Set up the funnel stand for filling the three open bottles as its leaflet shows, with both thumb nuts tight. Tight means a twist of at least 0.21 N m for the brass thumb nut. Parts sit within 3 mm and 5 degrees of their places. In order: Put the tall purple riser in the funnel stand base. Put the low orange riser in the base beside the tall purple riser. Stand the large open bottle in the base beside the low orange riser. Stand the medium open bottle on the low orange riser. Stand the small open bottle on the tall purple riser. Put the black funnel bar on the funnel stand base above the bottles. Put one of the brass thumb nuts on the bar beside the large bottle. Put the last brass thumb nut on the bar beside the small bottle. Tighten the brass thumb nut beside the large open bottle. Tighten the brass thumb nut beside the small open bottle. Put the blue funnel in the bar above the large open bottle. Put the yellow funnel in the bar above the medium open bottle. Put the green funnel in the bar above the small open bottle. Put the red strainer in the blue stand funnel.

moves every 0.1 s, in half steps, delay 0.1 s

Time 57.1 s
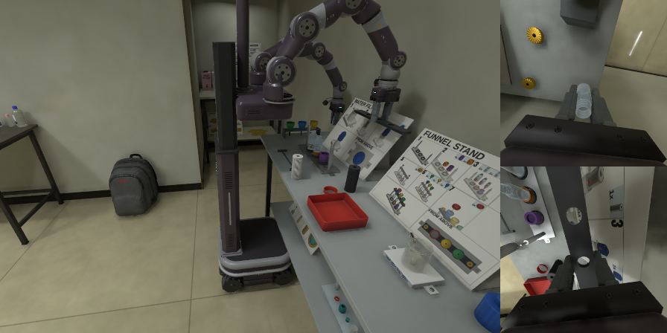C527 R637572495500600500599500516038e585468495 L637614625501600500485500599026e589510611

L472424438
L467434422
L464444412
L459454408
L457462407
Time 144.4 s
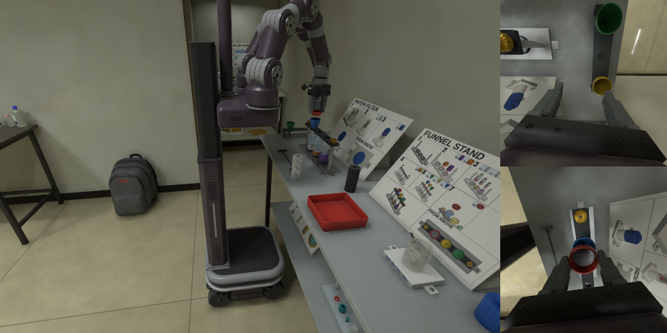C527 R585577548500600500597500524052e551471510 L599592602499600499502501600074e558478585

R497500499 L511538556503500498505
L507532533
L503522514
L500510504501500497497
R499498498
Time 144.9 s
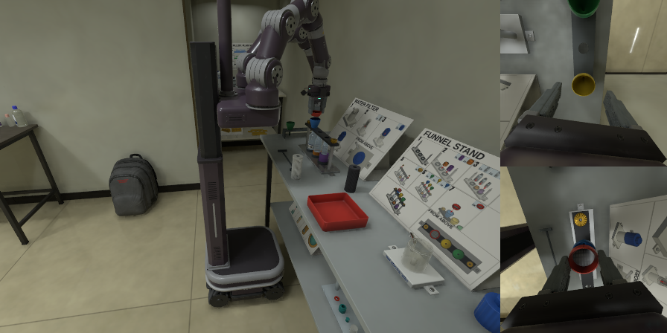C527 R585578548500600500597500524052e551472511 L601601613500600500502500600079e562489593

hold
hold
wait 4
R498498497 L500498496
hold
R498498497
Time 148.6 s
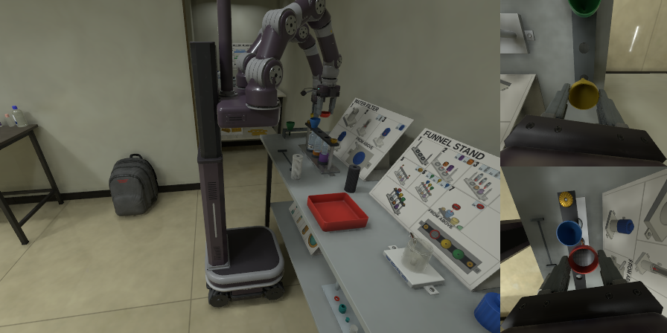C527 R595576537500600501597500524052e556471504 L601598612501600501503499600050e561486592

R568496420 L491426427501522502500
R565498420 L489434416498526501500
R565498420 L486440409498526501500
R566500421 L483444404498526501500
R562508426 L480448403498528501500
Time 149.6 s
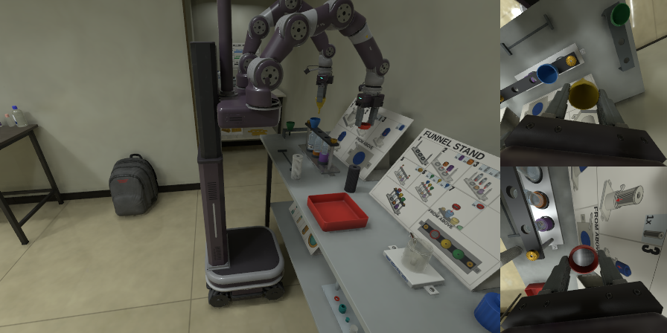C527 R626580502500600500597500524052e574479487 L594566567501600501549499587050e544461565

L481480393497530502500
L479490394497532502500
L482508402498530501500
L487526416498526501500
L489548440498518501500
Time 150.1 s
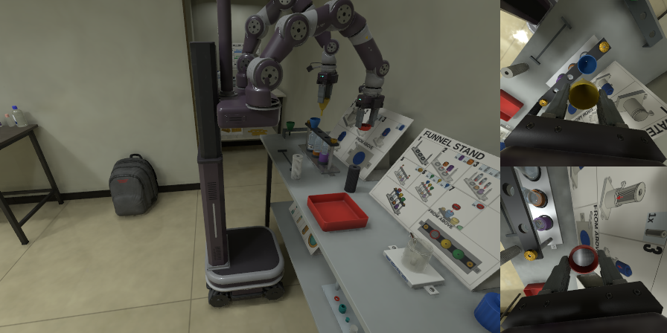C527 R626580502500600500597500524052e574479487 L590563539500600501571499570050e540459553

L490560462497512499500
L492552482
R498498501 L495534496
L496516500
hold
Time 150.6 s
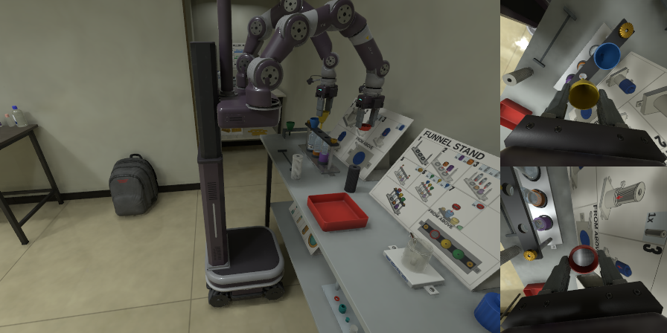C527 R627580502500600500597500524052e574479487 L589576530500600500578500563050e546466546

hold
hold
hold
L498500501
R498498504 L498500504
hold
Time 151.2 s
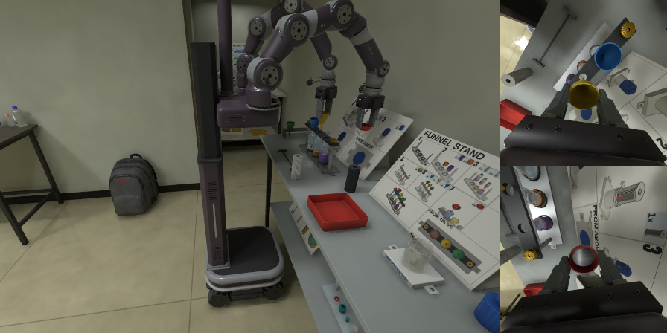C527 R627580502500600500597500524052e574479487 L589577530500600500578500563050e546466546

hold
hold
hold
L497504499
L495508498
L495508498
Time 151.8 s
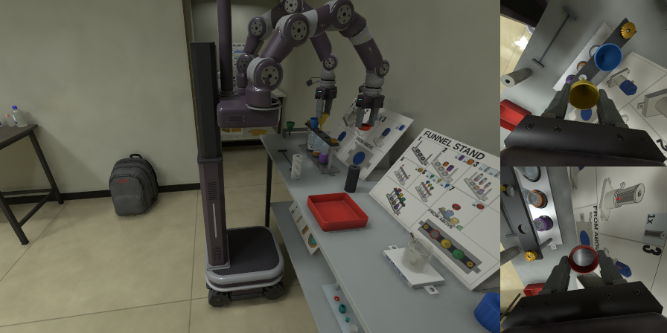C527 R627580502500600500597500524052e574479487 L588577530500600500578500563050e546466546

L496508500
L497510499
L497510499
L497510499
L497510499
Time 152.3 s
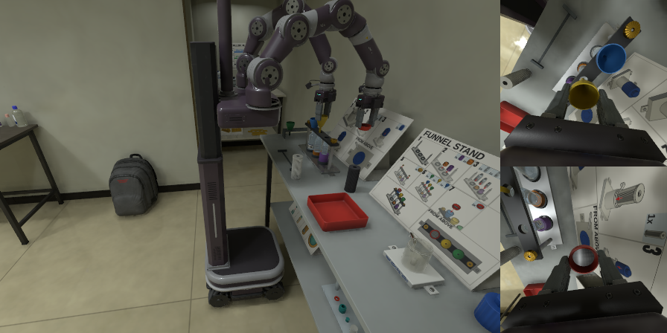C527 R627580502500600500597500524052e574479487 L588580530500600500578500563050e548468545

L497508499
L498508501
L498508501
L498506501
L498506501
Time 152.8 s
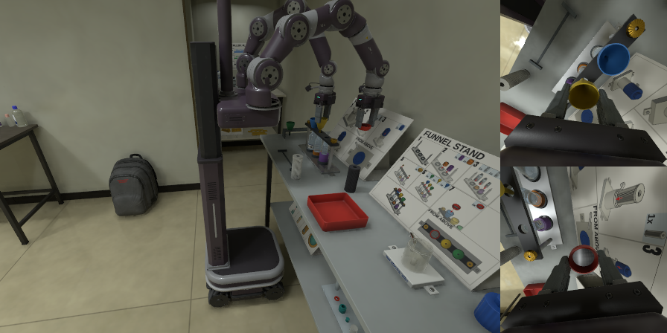C527 R627580502500600500597500524052e574479487 L588583530500600500578500563050e549470545

L498508501
L498508501
L498508501
L498508501
L498508501
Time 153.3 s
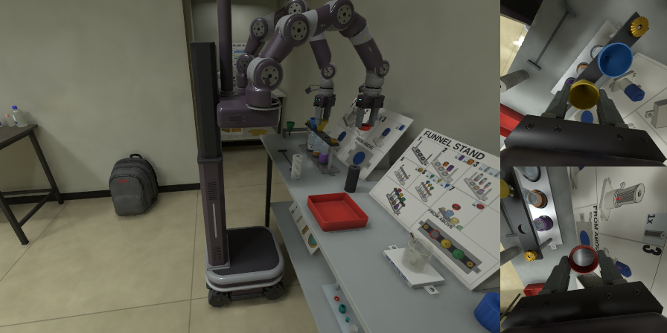C527 R627580502500600500597500524052e574479487 L588586530500600500578500563050e550471544

L498508501
L498510501
L499510498
L497508499
L498504501
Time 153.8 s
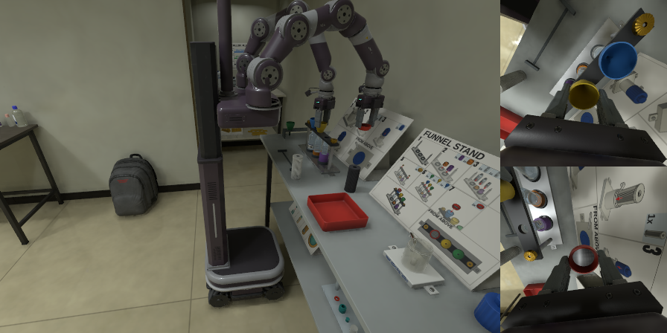C527 R627580502500600500597500524052e574479487 L588589530500600500578500563050e552473544

hold
hold
L498500501500500500517
hold
hold
hold
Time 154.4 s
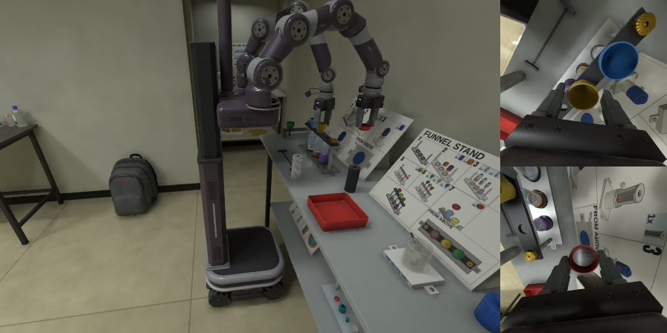C527 R627580502500600500597500524052e574479487 L588589530500600500578500563067e552474544

L497494499
L497478502
R497496502 L496460505
R488484511 L490452519
R476472523 L483454539500498500500
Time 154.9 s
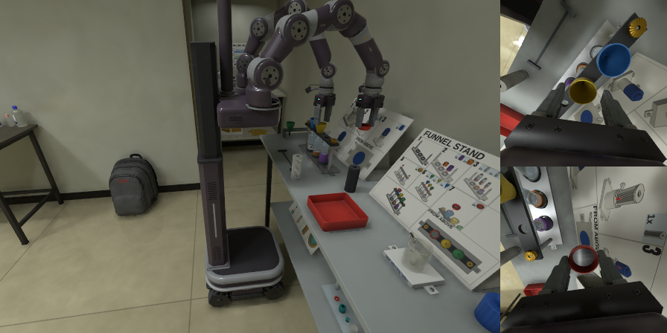C527 R626580502500600500597500524052e574479487 L588583530500600500578500563067e550471545

R456470543 L476470567500496500500
R435478564 L468486589501494502505
R428488575 L464498603501492502500
R427496578 L463508606502494499504
R428500580 L463514606502494499500
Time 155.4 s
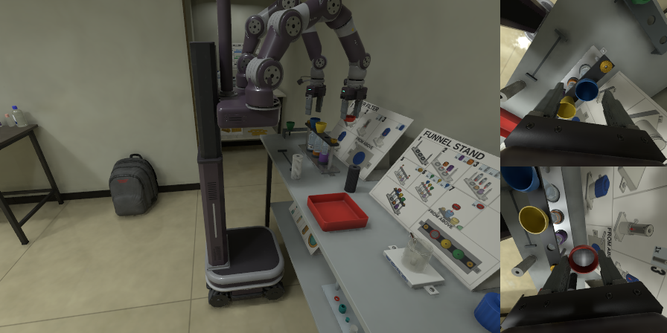C527 R612575517501600500597499524052e565472493 L581579552500600499575500567072e543463556

R427504578 L465516605503494501500
R429504577 L463520601503494501500
R430504576 L466524598503492501504
R433504572 L469528596503492501500
R441506566 L470530593503494501500
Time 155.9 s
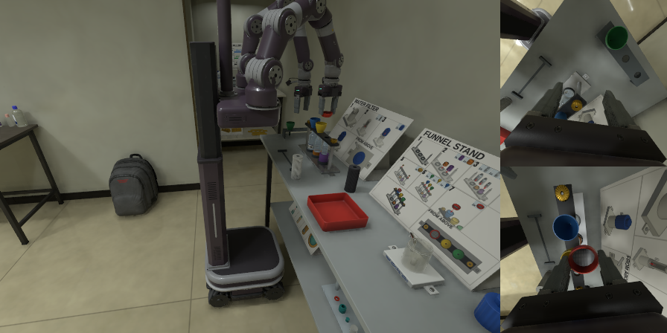C527 R595576536501600500597499524052e556470504 L572583577500600499571501570075e542464572

R456506548 L470536593503494501500
R472504532 L471540595504494500500
R487502514 L472542580504494500500
R495498503 L475540562503496501500
L487536537
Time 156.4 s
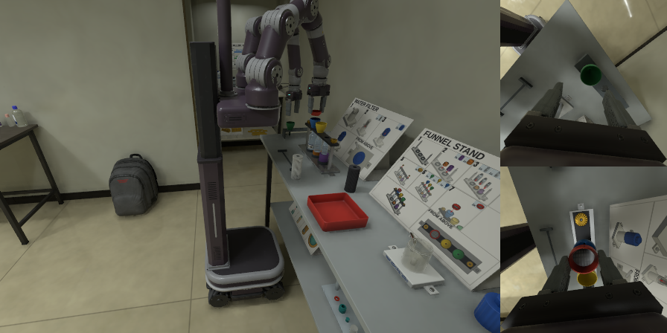C527 R585577548500600500597500524052e551471511 L564595603500600499567501575075e543471589

L497530515
L499518503
hold
hold
hold
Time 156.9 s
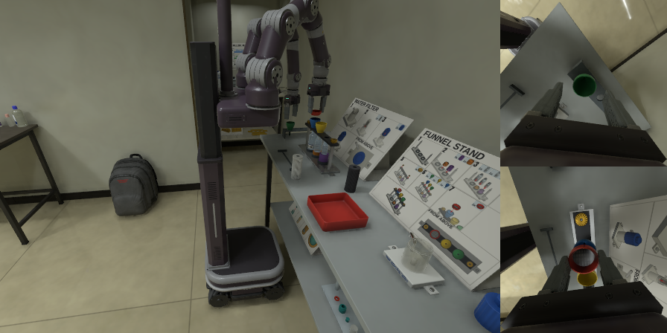C527 R585577548500600500597500524052e551471511 L563600607500600500566500575075e546477595

hold
hold
R500500496 L500498496
hold
R498498497 L498498497
hold
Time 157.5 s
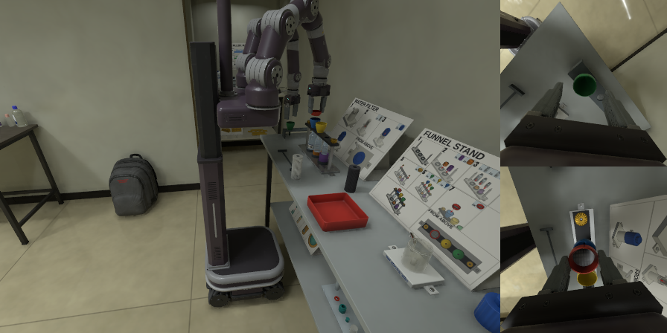C527 R585577548500600500597500524052e551471511 L564600607500600500566500575075e546477594

hold
L500516500
L501534502
L503540501
L504538500
L501532497
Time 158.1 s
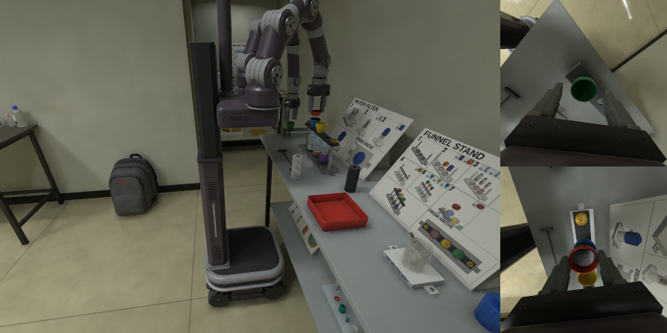C527 R585577548500600500597500524052e551471511 L564607607499600500566500575075e549482596

L500522496
L498510497
hold
hold
L499498498500498500485
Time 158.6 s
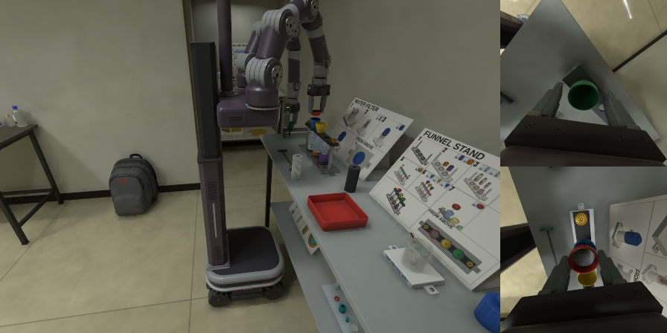C527 R585577548500600500597500524052e551471511 L564612607500600500566500575075e551487598

hold
hold
L499498498
L499498498502500499483
hold
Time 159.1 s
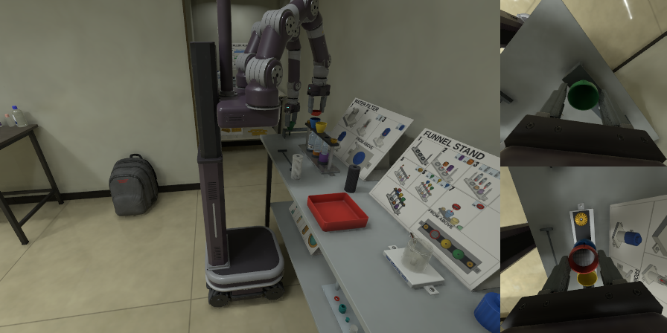C527 R585577548500600500597500524052e551471511 L564612607500600500566500575060e551487598

L499498498
hold
hold
L499498498500500500490
hold
hold
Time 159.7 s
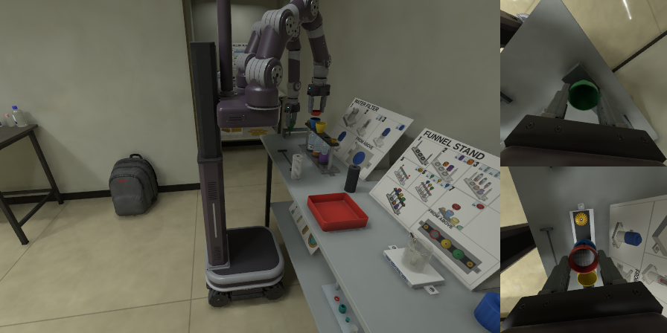C527 R585577548500600500597500524052e551471511 L565612607500600500566500575050e551487598

R512496477 L499472498
R528492456 L501444497
R545490433 L502418492
R558490416 L503404485500502500500
R563490412 L507402464
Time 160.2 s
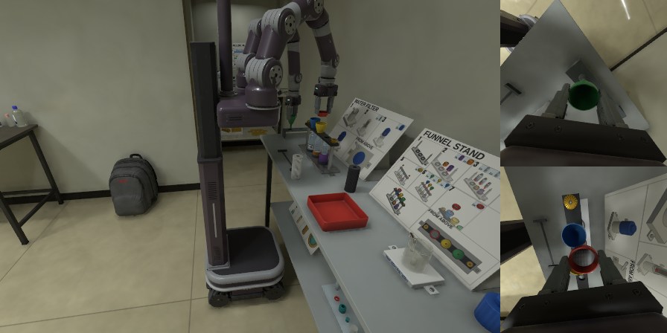C527 R592576538500600501597500524052e554470506 L565599607501600501566499575050e547478594

R561492413 L511410443498502501500
R561494413 L513420430498504501500
R561496413 L516428419498504501500
R562496410 L520436413497504502500
R562498410 L521442408497506502500
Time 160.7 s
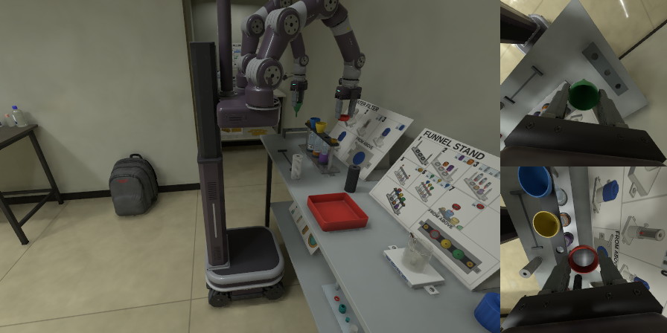C527 R608574517500600501597500524052e562470494 L569579592501600502568498573050e536461578

R562500410 L523446402497506499500
R559504414 L523450398497506499500
R551512420 L525458398
R544516431 L529462401497504502500
R530520455 L530466398497506502500
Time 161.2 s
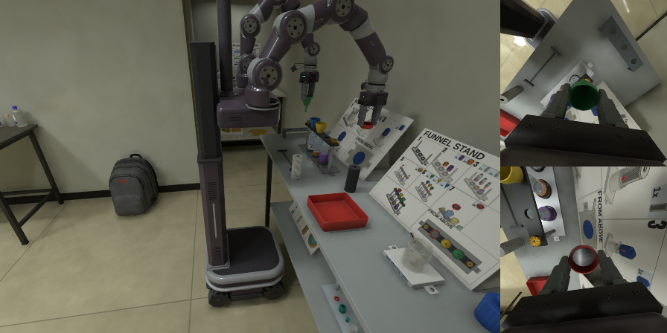C527 R626576492500600501597500524052e572474482 L577564563500600502571498570050e530454564

R515522478 L526470396497506499500
R504514491 L523478395497506499500
L523486395496506500500
L524498397496506500500
L524510399497506499500
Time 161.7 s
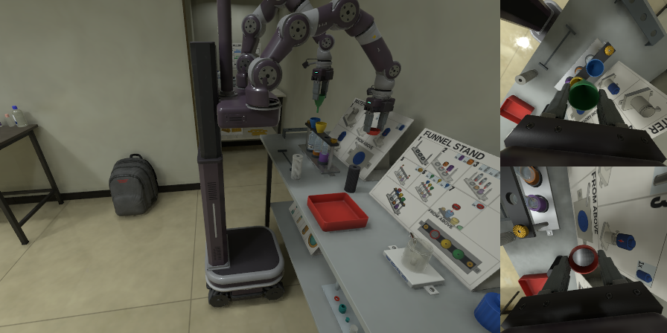C527 R629580487500600500597500524052e576478479 L585558535500600501575499566050e534455553

L524528401
L524542408497504499500
L518558430497504499500
L511568455
L503558477499502498500
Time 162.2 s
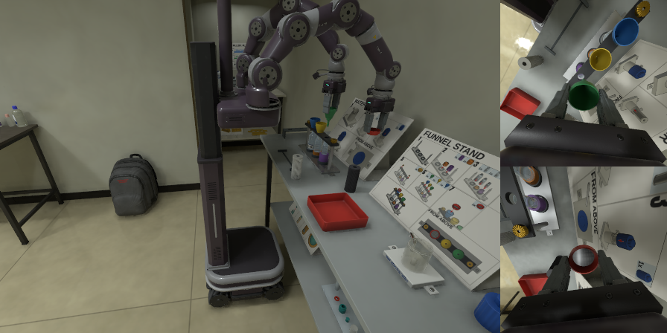C527 R629580487500600500597500524052e576478479 L591567514499600501578500563050e544465539

L499540494
L497520502
hold
hold
hold
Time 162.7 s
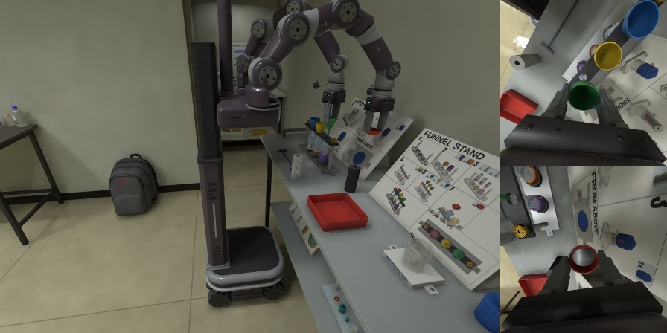C527 R629580487500600500597500524052e575478479 L592577511500600501578500562050e548471536

hold
R498498504
L498498504
R498498504
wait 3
L498502501
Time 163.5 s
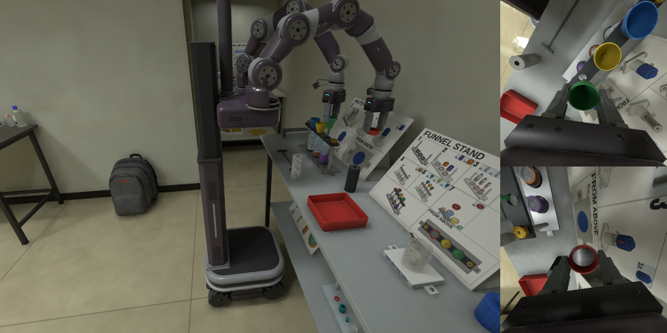C527 R629580487500600500597500524052e576478479 L592577511500600501578500562050e548471536

L498506501
L496508500
L496508500
L496508500
L498510501
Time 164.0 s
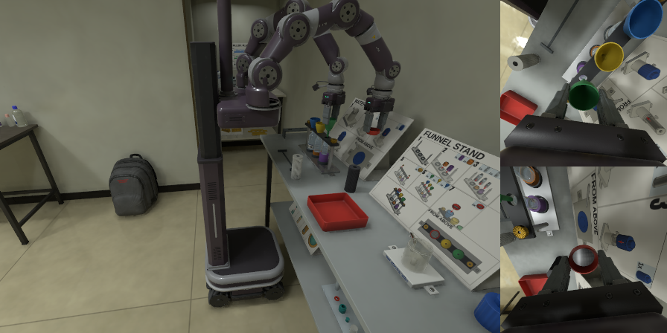C527 R629580487500600500597500524052e576478479 L591579511500600501578500562050e549472535

L498510501
L497510502
L497510502
L497508502
L498508501
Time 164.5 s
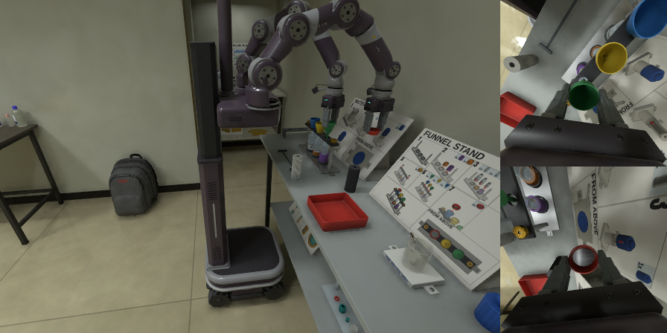C527 R629580487500600500597500524052e576478479 L591582511500600501578500562050e550474535

L498510501
L497510502
L496508500
L497506502
L497506502
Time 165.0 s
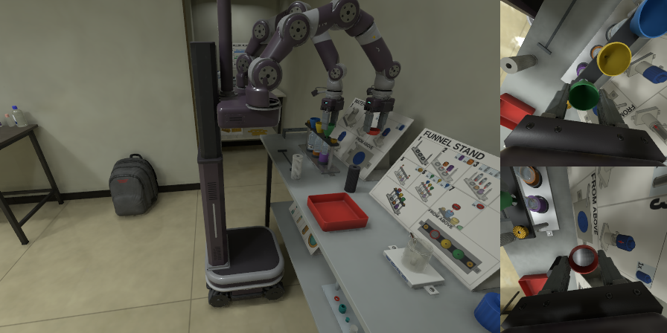C527 R629580487500600500597500524052e575478479 L591585511500600501578500562050e551475534

L497508502
L497508502
L497508502
L499508503
L499510503
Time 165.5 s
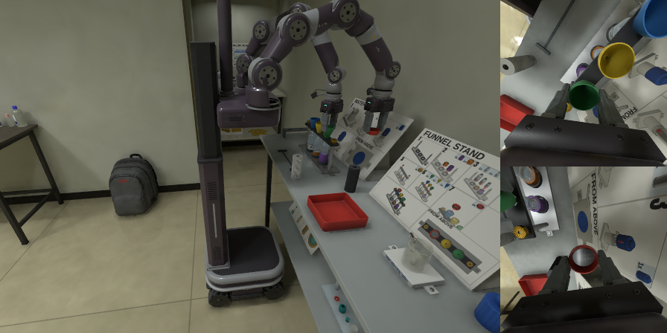C527 R629580487500600500597500524052e575478479 L591588511500600501578500562050e552477534

L499510503
L498506504
L497502502
hold
hold
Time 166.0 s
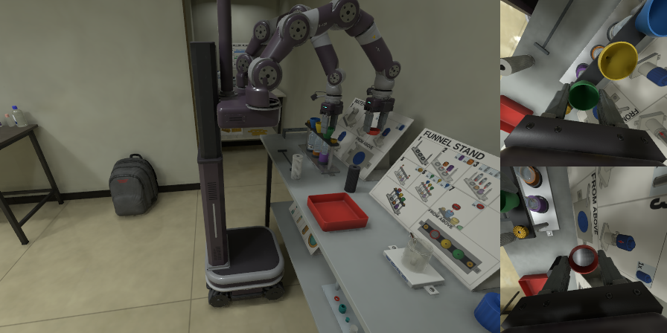C527 R629580487500600500597500524052e576478479 L591589511500600500578500563050e553478533

L498498501
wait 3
L498498501499500498517
hold
L498498501500500500500
hold
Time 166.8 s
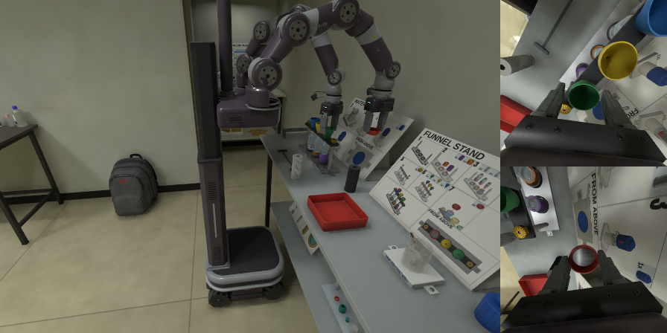C527 R629580487500600500597500524052e575478479 L591589511500600500578499563067e553478533

L497490502
L497472502
L495458507
L489458522
R492496509 L478466542
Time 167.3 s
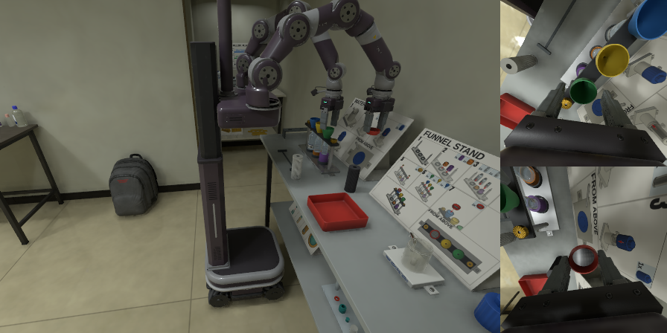C527 R629580487500600500597500524052e575478479 L591584512500600500578500562067e551475535

R480494530 L464478566
R465490552 L452486585
R452486573 L448490596
R441484586 L448494599
R434482590 L447498594
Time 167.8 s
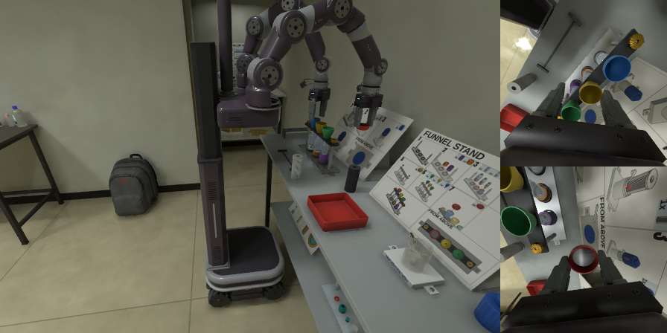C527 R621578500501600500597499524052e571475485 L580579533501600500578500562067e543465546

R431482590 L448502591
R430486588 L448506591
R431490585 L448508591
R434492586 L450506590
R435492588 L450504590
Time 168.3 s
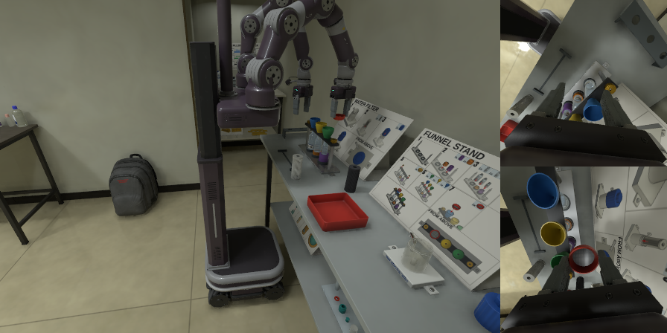C527 R605575522501600500597499524052e560470497 L568580555501600499578500562067e537460559

R435494588 L448504591
R439500583 L449504589
R446508572 L454504581
R459516553 L461506570
R479524528 L473506550
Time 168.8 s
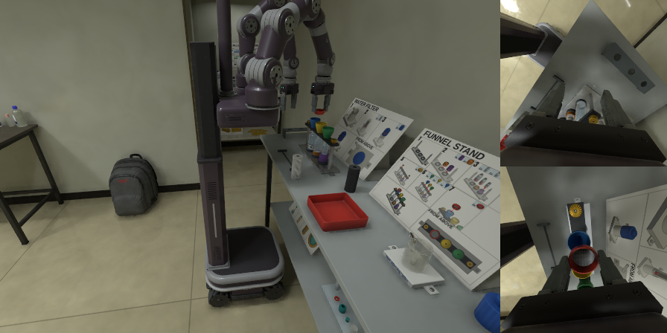C527 R587575546501600499597499524052e552470508 L554581581501600499578500562067e531458572

R493524508 L484502528
R497514499 L493500511
hold
hold
hold
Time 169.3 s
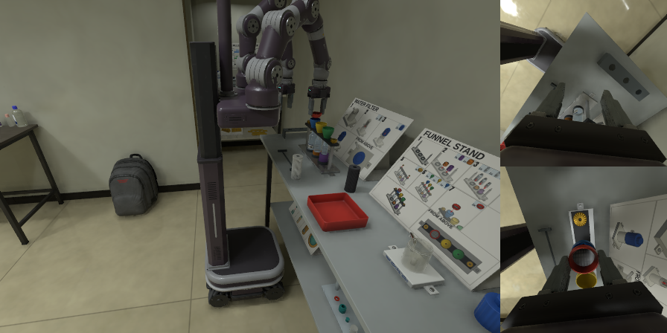C527 R585579548500600500597500524052e552473512 L551582586500600500578500562067e530459577

hold
hold
R500498496 L501498497
L500498496
hold
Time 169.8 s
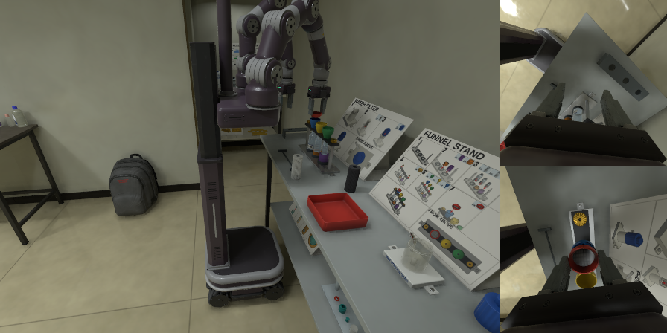C527 R585579548500600500597500524052e552473511 L551582587500600500578500563067e530459577

R498498497
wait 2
R499502498
R499508498
R498512497
R496512498
